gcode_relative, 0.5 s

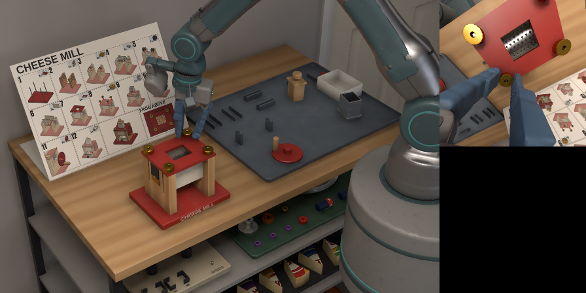R 487 333 153, 8 7 -99, 69 72 11, 25. Base. Camera -759 1073 1165, 67 -45 -59, -56 -83 1

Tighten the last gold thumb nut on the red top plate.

G91 G1 X2.8 Y-4.5 Z0.0 A0.0 B-0.1 C-22.3 S0.3
